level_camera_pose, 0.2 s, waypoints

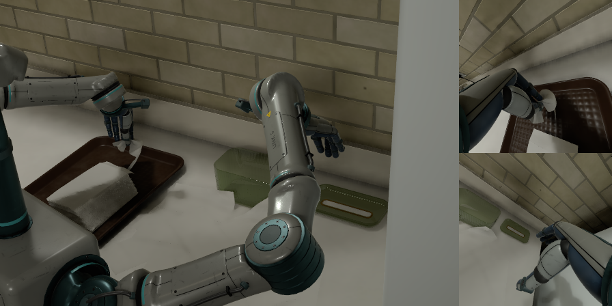R 100 814 1247, 0 100 0, 65 0 76, 93, tips 15 -10 122, 21 103 119, 4 105 123, -13 105 119, -28 101 98. L -321 985 1666, 0 100 0, 1 0 -100, 0, tips 15 -39 123, 22 -52 120, 4 -49 124, -12 -48 119, -28 -50 106. Camera 1079, -3 53 85, 100 6 0
R525703562500600500565500576093t500500500i500500500m500500500r500500500l500500500 L420746666500600500501500400000t500500500i500500500m500500500r500500500l500500500

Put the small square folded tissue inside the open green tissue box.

R525704562 L424743665t502481492i498508497m500506497
